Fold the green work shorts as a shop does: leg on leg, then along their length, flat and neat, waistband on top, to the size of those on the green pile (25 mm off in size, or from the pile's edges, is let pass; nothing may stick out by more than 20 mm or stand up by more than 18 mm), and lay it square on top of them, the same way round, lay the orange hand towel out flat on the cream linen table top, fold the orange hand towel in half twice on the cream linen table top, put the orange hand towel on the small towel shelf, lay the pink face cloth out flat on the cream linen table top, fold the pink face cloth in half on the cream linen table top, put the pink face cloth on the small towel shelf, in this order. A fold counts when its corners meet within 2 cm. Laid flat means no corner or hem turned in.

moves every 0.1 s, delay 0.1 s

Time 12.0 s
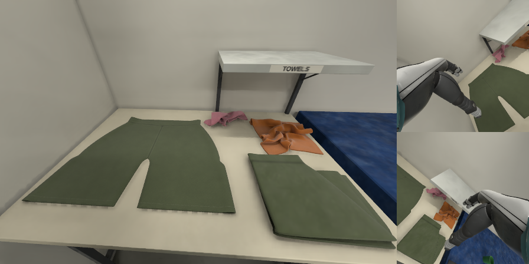C537 R572463302500600500510500600096t515488623i521606624m504606625e588475245 L450466323500600500490500400096t515512623i521394624m504394625e425478268 E505537

hold
E492509
E473531
E454553
E448560
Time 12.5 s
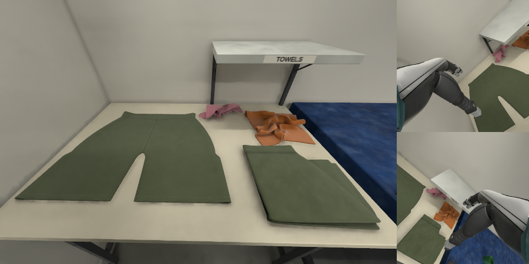C541 R567461307500600500503500600096t515488623i521606624m504606625e586474251 L444464320500600500496500400096t515512623i521394624m504394625e422476264 E502541

E461546
hold
hold
hold
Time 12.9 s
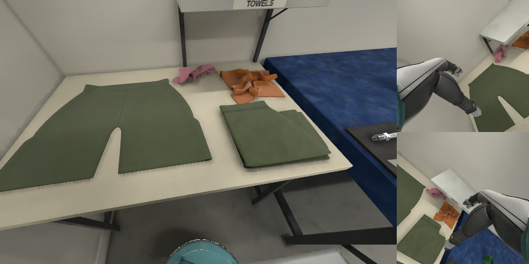C552 R553457320500600500487500599096t515488623i521606624m504606625e581470267 L430460313500600500513500401096t515512623i521394624m504394625e417472253 E492552

hold
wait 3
R500497499 L500497499
R500491498e499492497 L500491498e502492498
R500483497501500500500e500484496 L501483497501500500500e503484496
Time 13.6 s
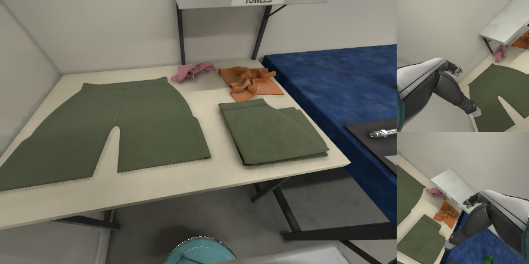C552 R553457320500600500487500599096t515488623i521606624m504606625e581469267 L430460312500600500513500401096t515512623i521394624m504394625e418472253 E492552

R500477496e497479495 L501477496e507479496
R501474498e487477494 L501474498e518476497
R500475501e486477495 L500475501e521476497
R500476500e488477495 L500476501e519476497
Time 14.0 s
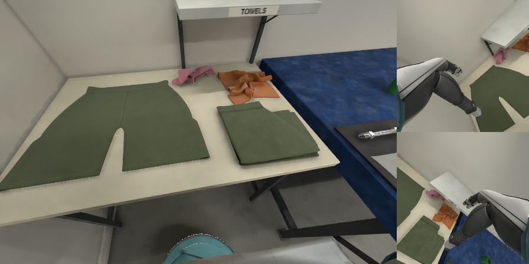C552 R552455323500600501487499599096t515488623i521606624m504606625e577469269 L429458315500600501513501401096t515512623i521394624m504394625e422471255 E492552

R500478500e493478495 L500477500e514477497
R500477500e491477494 L500477500e520475496
R500478501e491478495 L500478501e524475494
R500479501e493478495 L500479501e520476494
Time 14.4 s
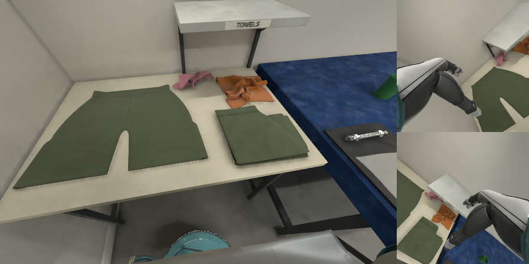C552 R552455327500600501487499599096t515488623i521606624m504606625e572469272 L429458320500600501513501401096t515512623i521394624m504394625e429471258 E492552

R500478501e487477494 L500477501e513476493
R499477501e486476494 L500476499e506477494
R499479501e487477495 L500474495500500501500e502477492
R500479502e485477494 L501470492501500501500e501476490
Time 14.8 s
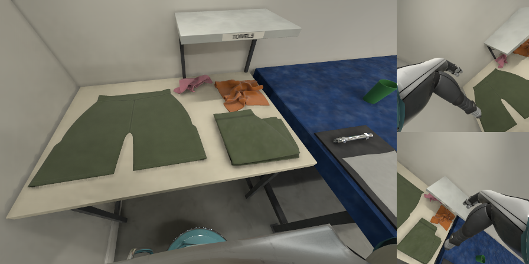C552 R551456332500600501487499599096t515488623i521606624m504606625e566469274 L428459324500600502513502401096t515512623i521394624m504394625e435470260 E492552

R500481502500500500500e493479496 L502471491501500500500e501476490
R500486502e509484500 L501478492e497480494
R500493503e508491501 L500488496e496489497
R500499503e500498501 L500497500500500500500e499497499
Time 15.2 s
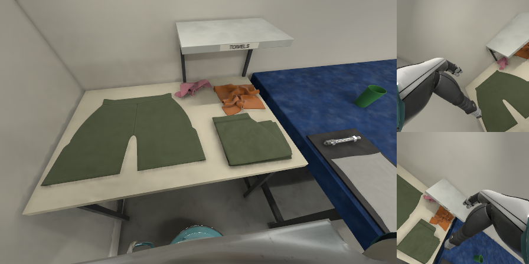C552 R550458336500600500487500599096t515488623i521606624m504606625e564470276 L428458324500600503513503401096t515512623i521394624m504394625e434470260 E492552

R499501501500500500500e497501500 Le500501500
Re499500499
hold
hold
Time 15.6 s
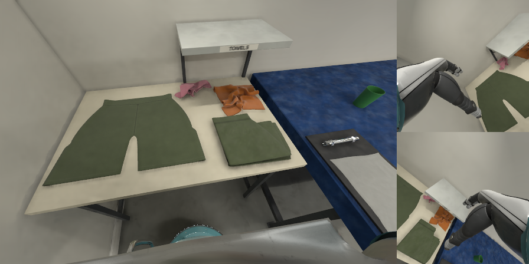C552 R550459337500600500487500599096t515488623i521606624m504606625e564470277 L428458324500600503513503401096t515512623i521394624m504394625e434470260 E492552

L501500500
L502502503500498500500
L505505507499495501500
L508508511499493502500e502505509
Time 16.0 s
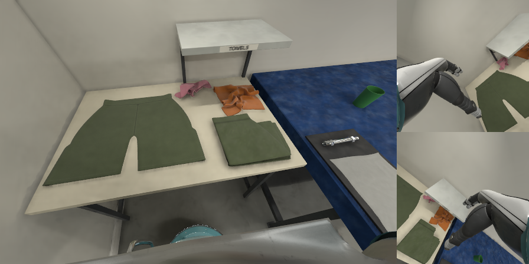C552 R550458337500600500487500599096t515488623i521606624m504606625e565470277 L429458324500600503514503401096t515512623i521394624m504394625e434470260 E492552

L512512516499490502500e500508513
L515518521499487502500
L520524525499485503500
L524531528500484505500
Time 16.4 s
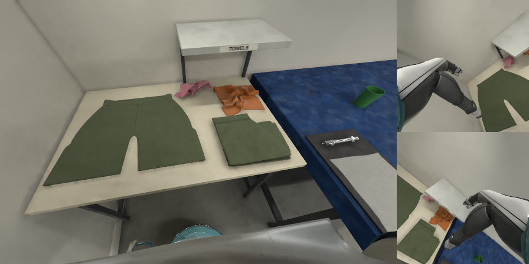C552 R550458337500600500487500599096t515488623i521606624m504606625e565470277 L432462330497600502526502403096t515512623i521394624m504394625e434474266 E492552

L528538530502483506500
L531546531503483506500e502522523
L534554530504484506500e504524523
L537562528506485506500e505527524
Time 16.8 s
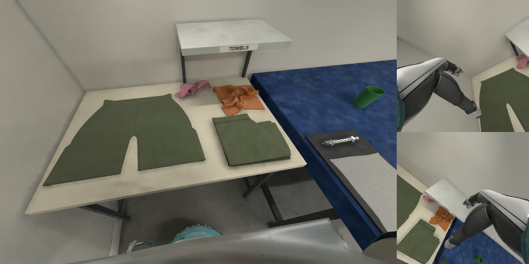C552 R550458337500600500487500599096t515488623i521606624m504606625e565470277 L445479343488599501551507414096t515512623i521394624m504394625e436482276 E492552

L540570523508487505500e503531524
L540577517509489505500e504534523
L535588512509491504500e502539523
L525602507506493503500e497547523
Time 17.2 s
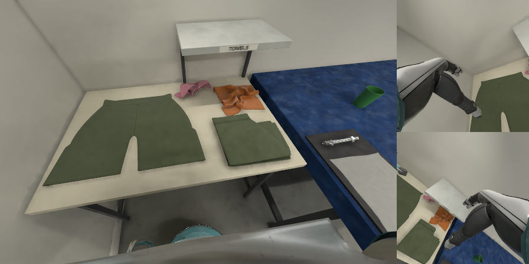C552 R550458337500600500487500599096t515488623i521606624m504606625e565470277 L461509353478597509565521427096t515512623i521394624m504394625e437495286 E492552

Re497500500 L514611499504495502500e492555521
L509611489502497501500e490558517
R499500500e497500499 L508605478501499500500e491557512
Re501499500 L510596469501500498500e493554506
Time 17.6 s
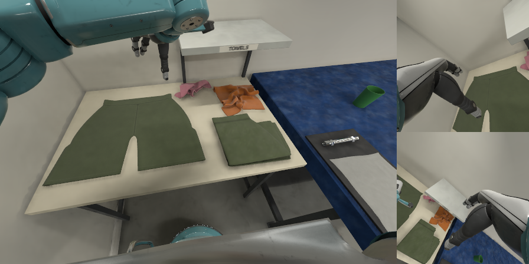C552 R550458337500600500487500599096t515488623i521606624m504606625e564470277 L468554353473595514569529434096t515512623i521394624m504394625e435517295 E492552

L512587462500501496500e494551502
L511576458499502494500e494546499
L509564458499502494500e495541496
Re499500500 L508553460498501494500e496535495
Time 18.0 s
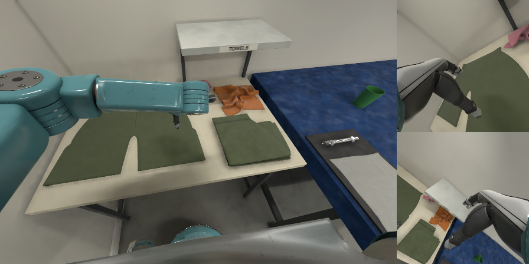C552 R550458337500600500487500599096t515488623i521606624m504606625e564470277 L473593338478596515569526433096t515512623i521394624m504394625e432539296 E492552

L508541463498501494500e497528495
L506530470498501495500
L504520479498501497500
L502511488499500498500
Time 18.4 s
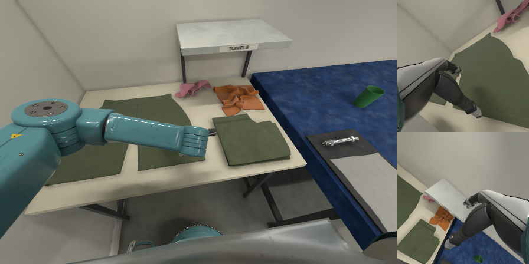C552 R550458337500600500487500599096t515488623i521606624m504606625e564470277 L476611322486598513570519431096t515512623i521394624m504394625e431552294 E492552

hold
hold
hold
hold
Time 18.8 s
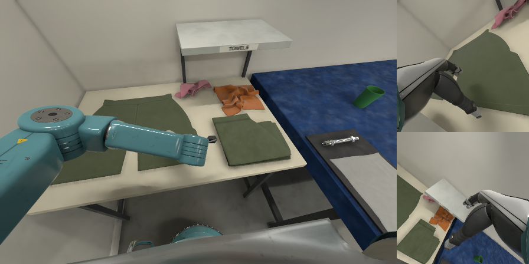C552 R550458337500600500487500599096t515488623i521606624m504606625e564470277 L477614319488598512570518431096t515512623i521394624m504394625e431554293 E492552

R500502503500500501500
R499505507499501504500
R498508511498501506500
R497511515498501508500
